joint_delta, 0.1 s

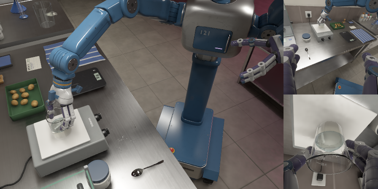R joints 124 22 49 -15 -50 -83, 742 -466 1064, 35 -13 -93, 35 94 0, 61, tips 0 -42 146, 12 36 146, -12 35 146. L joints 172 16 107 54 -66 -10, 514 90 1305, 17 -88 -44, -96 -25 12, 126, tips 0 75 145, 12 -74 147, -12 -74 147. Torso joints 755. Camera 1162 -18 1729, -68 -22 -70, -31 95 0

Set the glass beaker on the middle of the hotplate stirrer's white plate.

R498500498501499499501t500498500i500502500m500502500 L499499499501499500500
